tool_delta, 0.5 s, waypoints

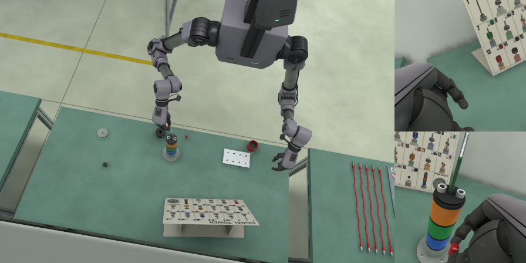R -26 1261 585, 29 95 -8, -34 2 -94, 1, tips 15 34 125, 21 57 126, 5 43 68, -11 41 61, -27 39 55. L 540 1293 407, -30 95 5, 6 -4 100, 14, tips 15 -26 125, 22 -67 126, 5 -43 74, -11 -40 66, -27 -37 59. Base. Camera 1452, 9 91 41, 99 -10 0

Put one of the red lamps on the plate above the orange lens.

R522571420502500494499t501505499i500494498m500500500r500500500l500500500 L499500500500500500501t500500500i500500500m500500500r500500500l500500500 B500500500
